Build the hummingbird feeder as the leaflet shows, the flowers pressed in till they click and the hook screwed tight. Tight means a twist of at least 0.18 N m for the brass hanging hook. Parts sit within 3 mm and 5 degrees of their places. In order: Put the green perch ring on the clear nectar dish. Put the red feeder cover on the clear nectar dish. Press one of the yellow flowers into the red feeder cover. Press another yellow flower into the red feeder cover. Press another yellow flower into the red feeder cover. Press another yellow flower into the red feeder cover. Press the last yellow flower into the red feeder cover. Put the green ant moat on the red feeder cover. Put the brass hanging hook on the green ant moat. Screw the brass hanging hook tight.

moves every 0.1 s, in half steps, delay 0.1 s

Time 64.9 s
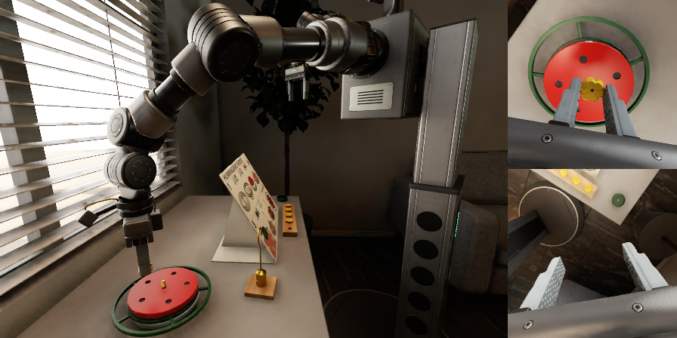C511 R548482516500600500439500579070e595397556 L438579364500600500456500590027e488467366

L496522483
hold
hold
hold
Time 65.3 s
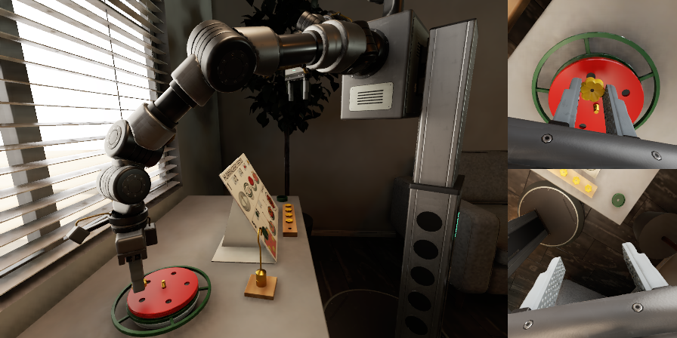C511 R548482516500600500439500579070e595397556 L437583360500600500456500590027e486472369

hold
L500500500
hold
L498500500
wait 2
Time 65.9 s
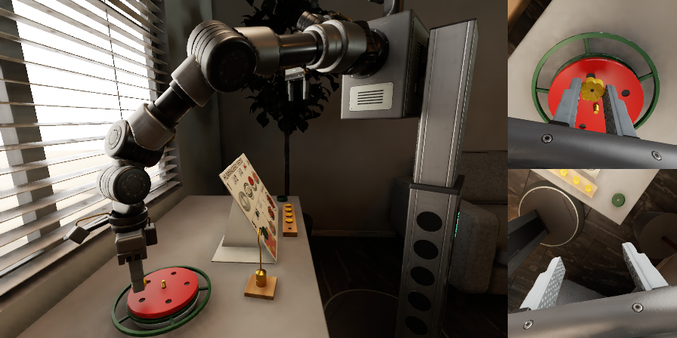C511 R548482516500600500439500579070e595397556 L437583360500600500456500590027e486472369

hold
L502518498
L504536499
L502540498
